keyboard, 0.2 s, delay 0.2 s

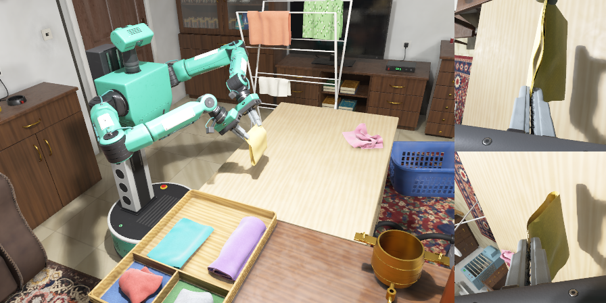R 28 684 1275, 69 72 -6, -66 67 33, 3. L 86 685 1385, 38 69 -61, -66 67 34, 3. Base. Camera 1668, -3 51 86, 100 7 0

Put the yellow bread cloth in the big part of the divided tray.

B 0 -57 0.0
